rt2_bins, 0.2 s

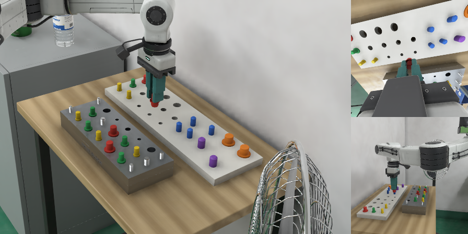R 788 52 895, 1 0 -100, 0 -100 0, 15. Base. Camera 120 -882 1560, 52 66 -54, 80 -59 5

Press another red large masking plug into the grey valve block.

0 107 100 126 128 128 128 255 128 128 128
